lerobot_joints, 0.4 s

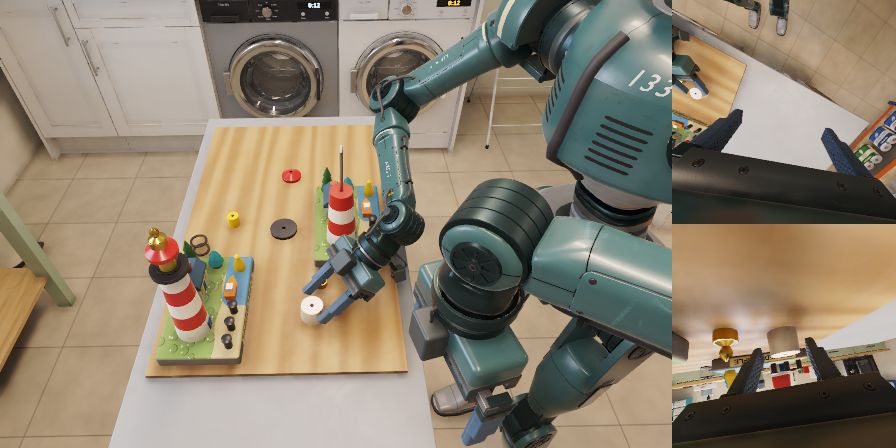R joints 43 29 -84 104 -3 -67 80, 492 -53 893, 76 12 -64, -16 99 0, 58. L joints 124 53 -117 111 -71 84 -128, 420 240 1149, 0 0 -100, 0 100 0, 110. Torso joints 504. Base. Camera 582 422 1595, -18 -67 -72, -96 27 -1
{"right_j1.pos": 43.5, "right_j2.pos": 28.9, "right_j3.pos": -84.0, "right_j4.pos": 103.6, "right_j5.pos": -3.0, "right_j6.pos": -67.1, "right_j7.pos": 79.6, "right_grip.pos": 53, "left_j1.pos": 123.8, "left_j2.pos": 52.8, "left_j3.pos": -117.3, "left_j4.pos": 111.0, "left_j5.pos": -71.4, "left_j6.pos": 83.7, "left_j7.pos": -127.6, "left_grip.pos": 100, "t1.pos": 503.8, "forward.pos": 0.0, "left.pos": 0.0, "turn_left.pos": 0.0}

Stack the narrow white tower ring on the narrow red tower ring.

{"right_j1.pos": 43.0, "right_j2.pos": 27.6, "right_j3.pos": -84.0, "right_j4.pos": 99.9, "right_j5.pos": -3.6, "right_j6.pos": -64.7, "right_j7.pos": 79.8, "right_grip.pos": 53, "left_j1.pos": 123.8, "left_j2.pos": 52.8, "left_j3.pos": -117.3, "left_j4.pos": 111.1, "left_j5.pos": -71.4, "left_j6.pos": 83.7, "left_j7.pos": -127.5, "left_grip.pos": 100, "t1.pos": 503.8, "forward.pos": -0.1, "left.pos": -0.1, "turn_left.pos": 0.0}
